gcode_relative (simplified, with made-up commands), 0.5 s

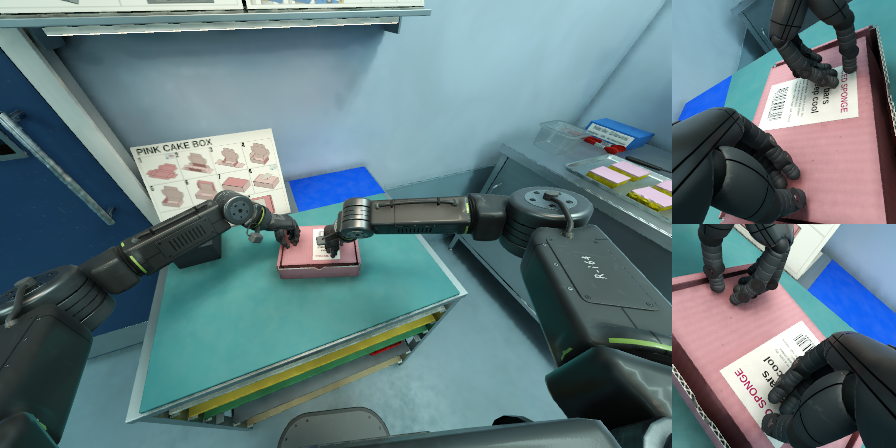R 509 -28 946, -17 8 -98, 95 29 -14, 7, tips 12 29 104, 18 49 105, 4 47 105, -10 49 102, -23 52 92. L 549 87 946, -9 -7 -99, -54 84 -1, 7, tips 12 -30 105, 17 -50 106, 3 -49 104, -10 -49 102, -23 -52 92. Base. Head -5 46. Camera 133 -7 1451, 69 -6 -72, -9 -100 0

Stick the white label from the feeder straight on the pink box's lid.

T1 G91 G1 X42.5 Y-1.2 Z-1.1 A0.5 B-1.4 C-4.2 S9.5
T1 M100 (middle) -0.9 2.1 -0.1
T2 G91 G1 X0.0 Y0.0 Z0.0 A0.0 B0.0 C0.0 S8.5
T2 M100 (middle) 0.4 -1.1 1.6
T2 M100 (ring) 0.1 1.0 0.0
